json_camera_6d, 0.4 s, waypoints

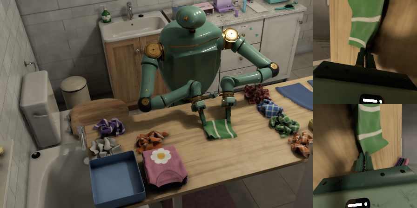R 268 106 1813, 27 96 -9, 7 -11 -99, 4. L 404 87 1815, -1 99 -11, -7 11 99, 6. Base. Camera 1243, -7 -78 -62
{"right": {"position": [0.268, 0.106, 1.813], "rotation": [0.959, -0.266, 0.100, 0.072, -0.112, -0.991], "gripper": 0.004}, "left": {"position": [0.404, 0.087, 1.815], "rotation": [-0.997, -0.016, -0.070, -0.072, 0.112, 0.991], "gripper": 0.006}, "base": [0.000, 0.000, 0.000]}

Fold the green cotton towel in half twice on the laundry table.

{"right": {"position": [0.268, 0.106, 1.813], "rotation": [0.959, -0.266, 0.100, 0.072, -0.113, -0.991], "gripper": 0.027}, "left": {"position": [0.404, 0.087, 1.815], "rotation": [-0.997, -0.016, -0.070, -0.071, 0.113, 0.991], "gripper": 0.027}, "base": [0.000, 0.000, 0.000]}
